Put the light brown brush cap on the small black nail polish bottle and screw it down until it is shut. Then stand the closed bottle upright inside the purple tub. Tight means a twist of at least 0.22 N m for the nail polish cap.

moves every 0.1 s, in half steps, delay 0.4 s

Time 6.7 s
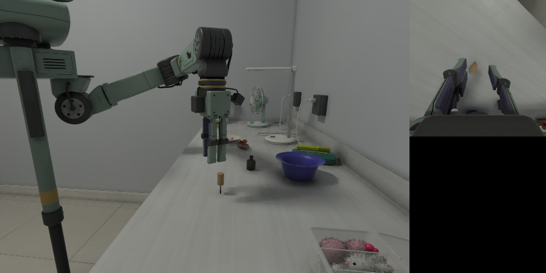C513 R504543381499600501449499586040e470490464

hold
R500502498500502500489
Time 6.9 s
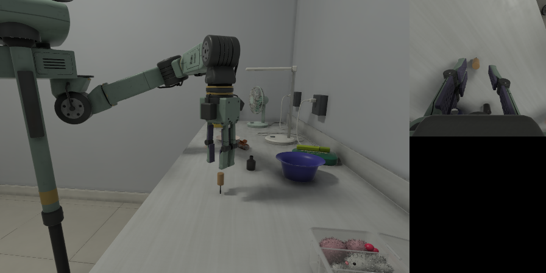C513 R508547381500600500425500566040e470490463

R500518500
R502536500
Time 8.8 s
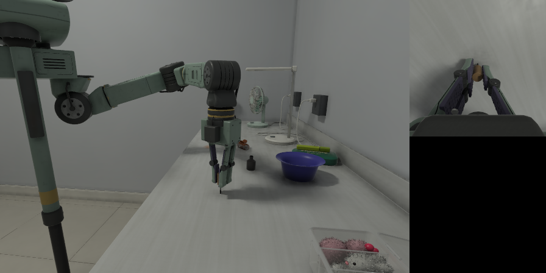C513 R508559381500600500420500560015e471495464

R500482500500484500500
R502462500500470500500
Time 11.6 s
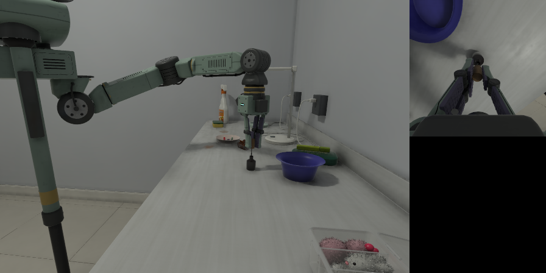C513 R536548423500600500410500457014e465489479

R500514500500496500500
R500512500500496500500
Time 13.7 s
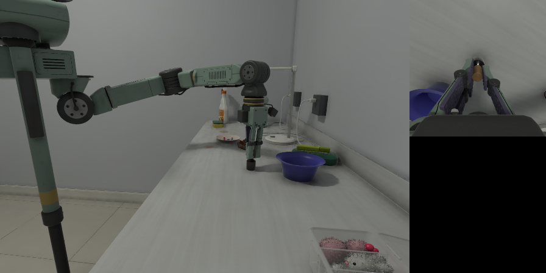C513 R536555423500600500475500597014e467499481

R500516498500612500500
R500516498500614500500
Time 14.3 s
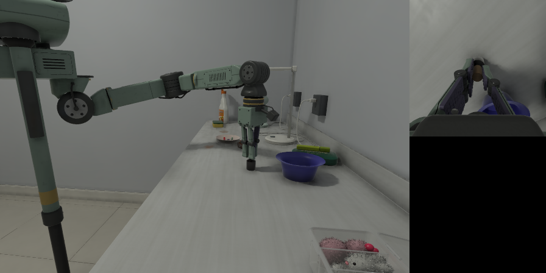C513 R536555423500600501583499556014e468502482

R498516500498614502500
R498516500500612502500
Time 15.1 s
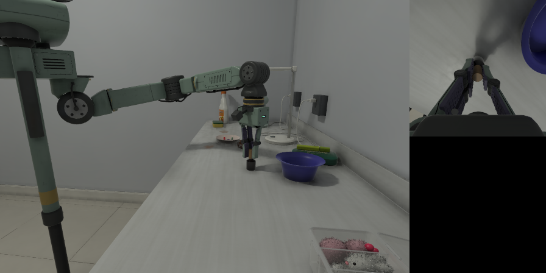C513 R536556423501600500551500414014e469506482

R500504502500568502500
R500500502500528500514
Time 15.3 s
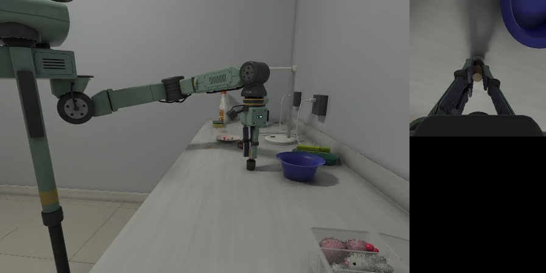C513 R536556423501600500514500401014e469506482

R500500502500506500513
hold
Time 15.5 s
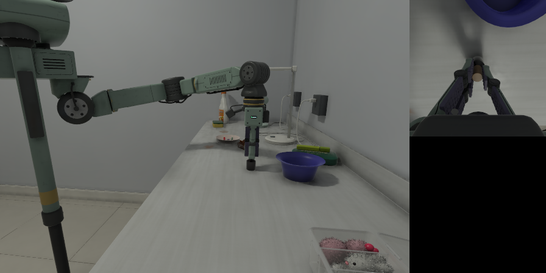C513 R536556423500600500474500404014e469507482

hold
hold
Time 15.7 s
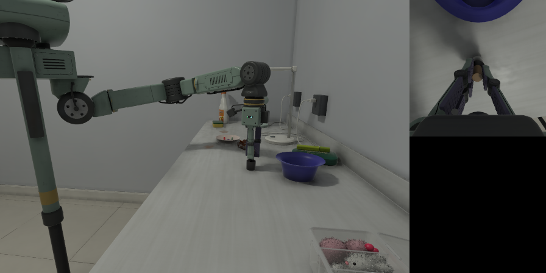C513 R536556423500600500455500411015e469507482

hold
R500500500500454500500
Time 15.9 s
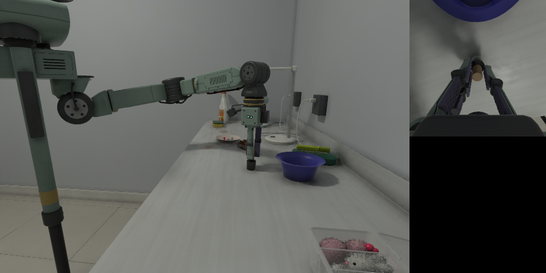C513 R536556423500600500454500411026e469507482

R500500500500408500500
R500500500500388500500
R500500500500386500500
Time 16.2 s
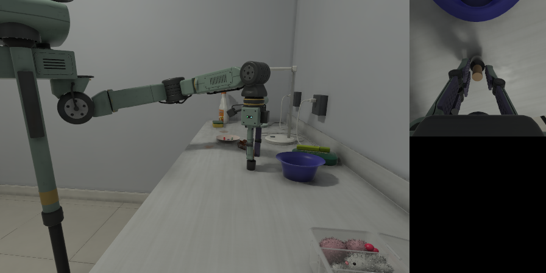C513 R536556423500600500454500411028e469507482

R500500500500388500500e500500500
R500500500500388500500
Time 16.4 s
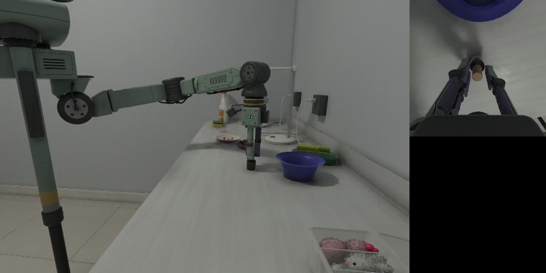C513 R536556423500600500465500406028e469507482

R500500500500386500500
R500500500500388500500
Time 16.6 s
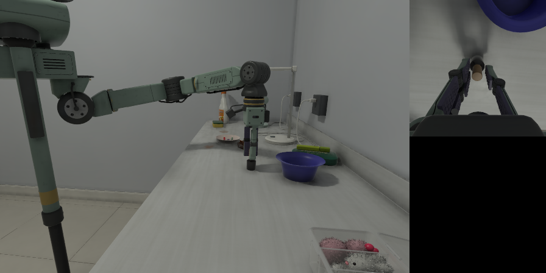C513 R536555423500600500506500400028e469506482

R500500500500386500500
R500500500500386500500
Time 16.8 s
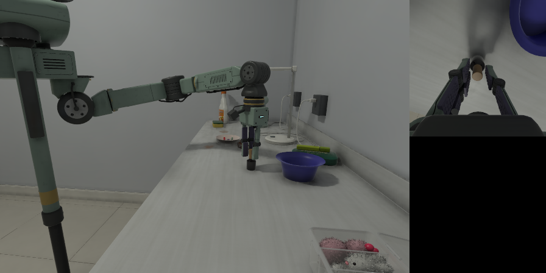C513 R536555423500600500545500411028e469506482

R500500500500388500500
R500500500500386500500
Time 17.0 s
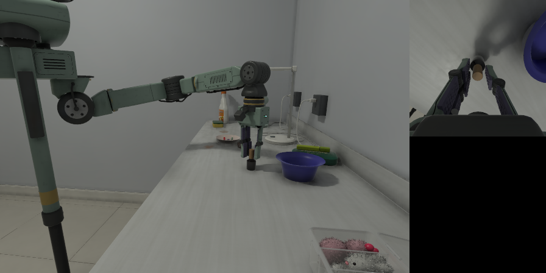C513 R536555423500600500577500436028e469505482

R500500500500386500500
R500500500500388500500
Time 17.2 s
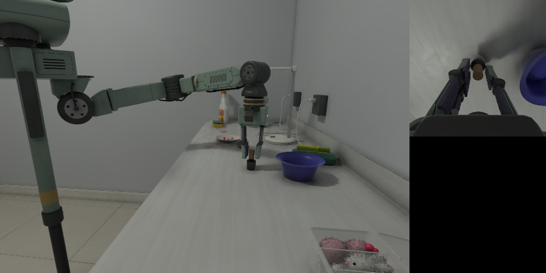C513 R536555423500600500596500473028e469504482

R500500500500388500500
R500500500500384500500
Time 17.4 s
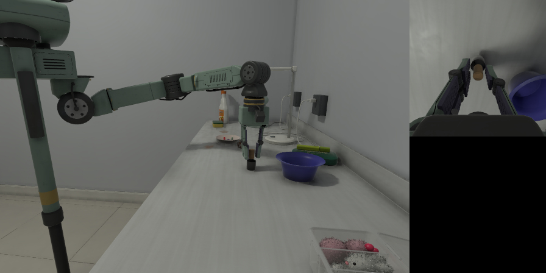C513 R536555423500600500599500513028e468503481

R500500500500388500500
R500500500500388500500
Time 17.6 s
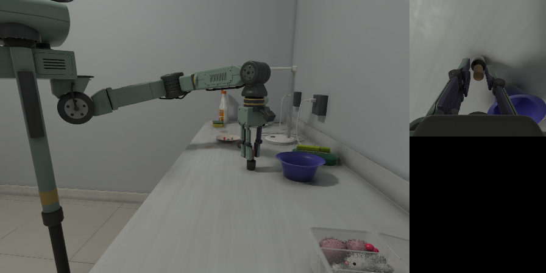C513 R536555423500600500585500553028e468502481

R500500500500388500500
R500500502500388500500
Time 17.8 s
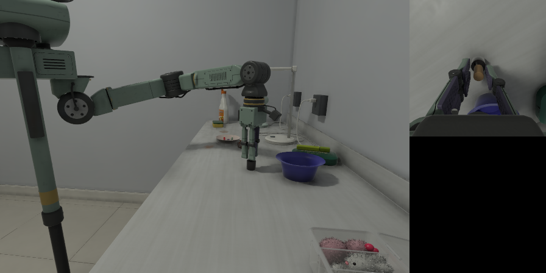C513 R536555423500600500557500582028e468501481

R500500500500388500500e498492500
R500500500500394500500
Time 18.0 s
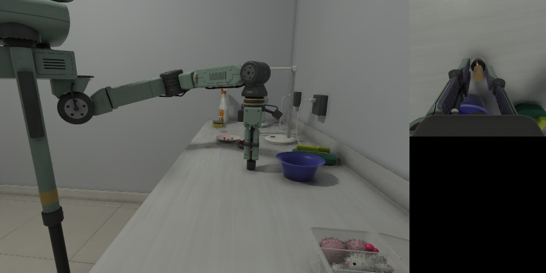C513 R536556423500600500518500598028e468500481

R500502500500432500500
R500500500500474500500
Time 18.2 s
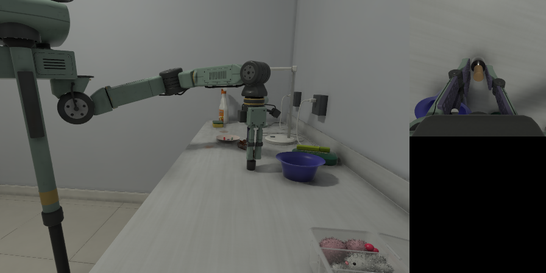C513 R536555423500600500477500597028e467498481

hold
hold
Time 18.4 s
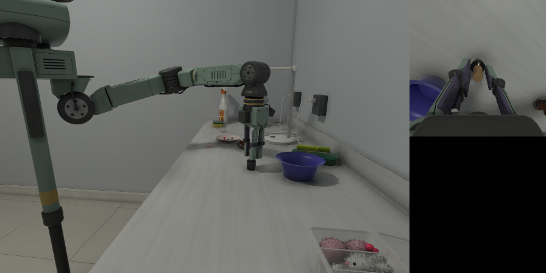C513 R536555423500600500441500581028e467497481

hold
R500500502500500500472
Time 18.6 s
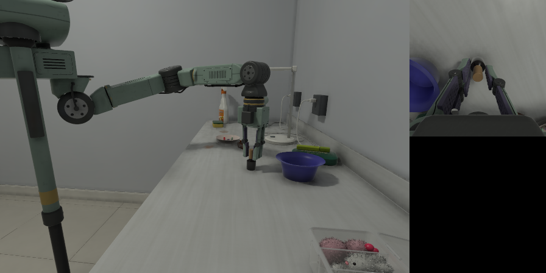C513 R536556423500600500421500561028e467497481

hold
hold
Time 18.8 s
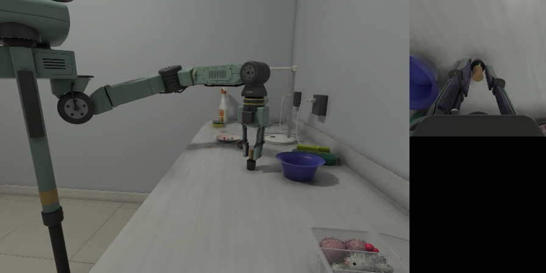C513 R536555423500600500419500559028e467497481

hold
hold
hold
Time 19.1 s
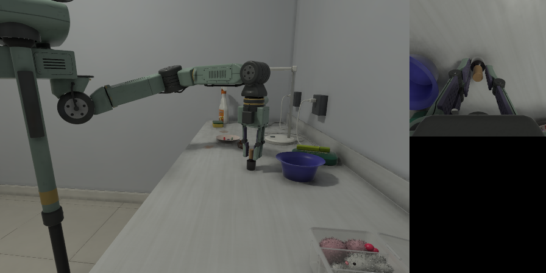C513 R536555423500600500419500559028e467497481

hold
hold
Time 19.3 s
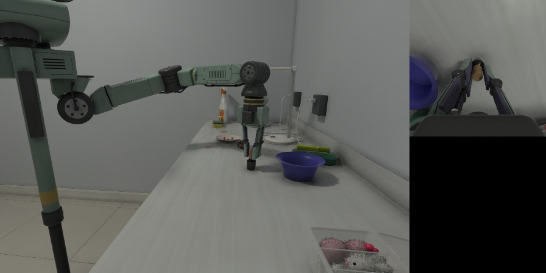C513 R536555423500600500419500559017e467497481

R500502500500502500500
R500506500500516500500
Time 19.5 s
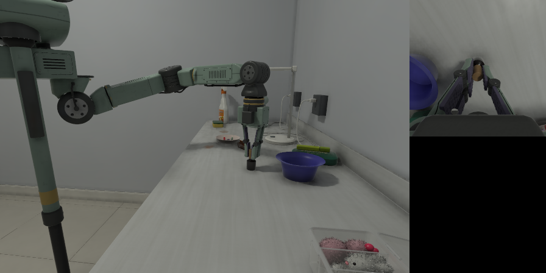C513 R536555423500600500419500559015e467497481

R500512500502536502500
R500514500502568502500
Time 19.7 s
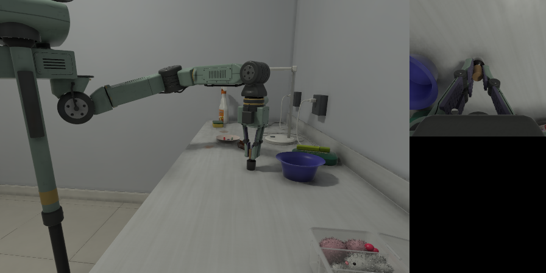C513 R536555423500600500419500559015e467497481

R500516500500594502500
R500518500498606502500
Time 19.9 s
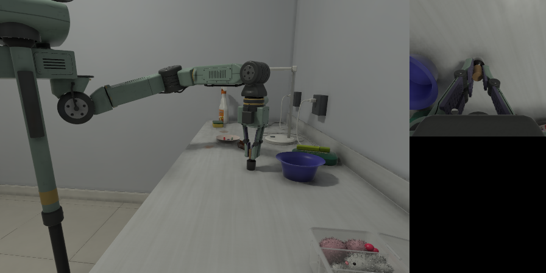C513 R536555423500600500420500559015e467497481

R500520500498612502500
R500520500500612502500
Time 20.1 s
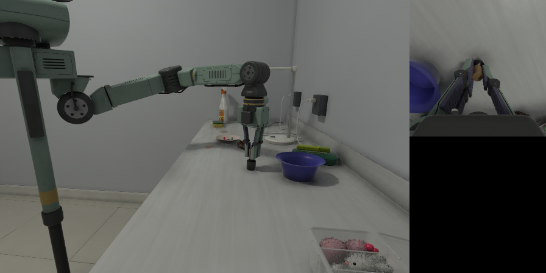C513 R536556423500600500427500569014e467497481

R500522500500614502500
R500524500500610502500
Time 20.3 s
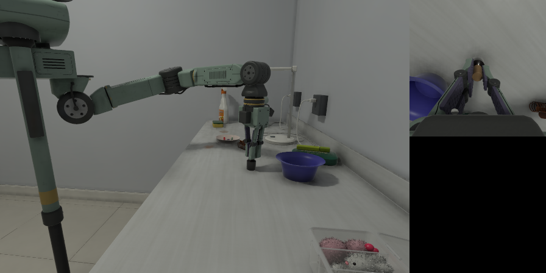C513 R536556423500600500453499588014e467498481

R498526500500612502500
R498526500500614502500
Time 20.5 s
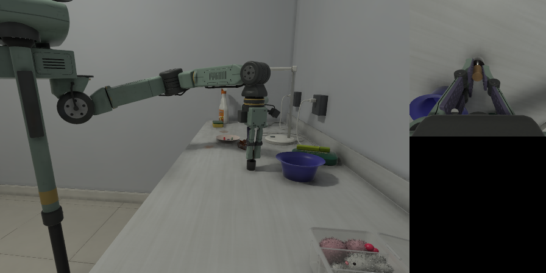C513 R536556423500600500490500600014e468500481

R498528500499612504500
R498530500499612504500
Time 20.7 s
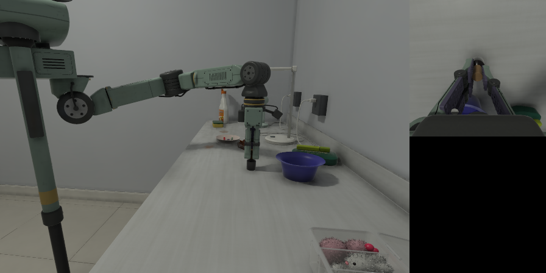C513 R536556423500600500531500595014e468501481

R498532500499612504500
R498532500499614504500
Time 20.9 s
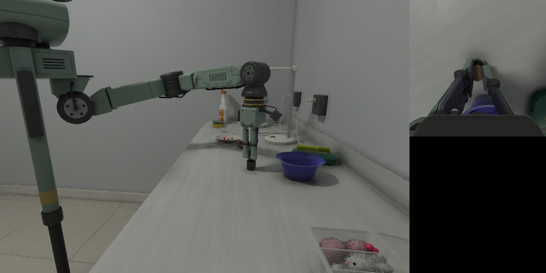C513 R536556423500600501566499575014e468502481

R498534500499612504500
R498536500499610504500
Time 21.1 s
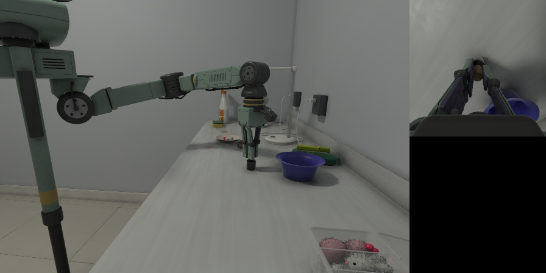C513 R536556423500600500590499544014e468503481

R498536500499612504500
R498538500499612504500
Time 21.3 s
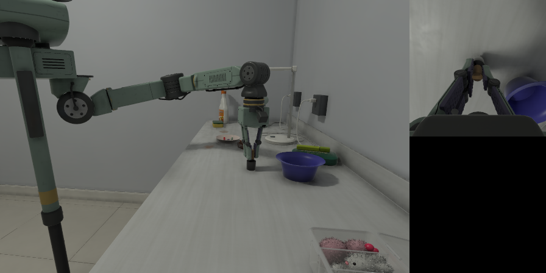C513 R536556423501600500600499505014e468504482

R498540500499606504500
R498540502499568504500
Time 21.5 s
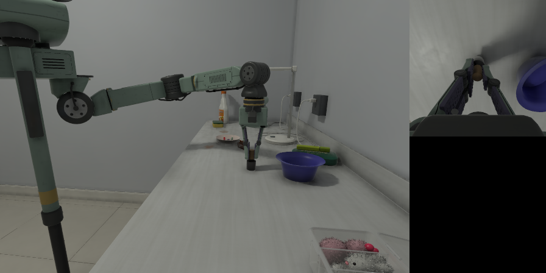C513 R536556423501600500594500465014e469505482

R500540502502528502500
hold
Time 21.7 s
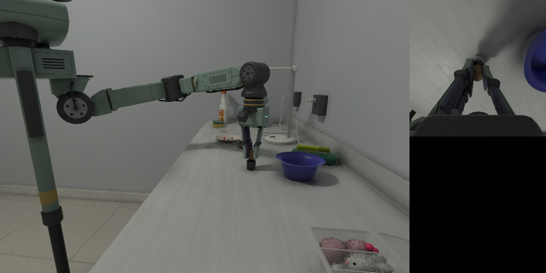C513 R536556423501600500573500432014e469506482

hold
R500542502499514504500
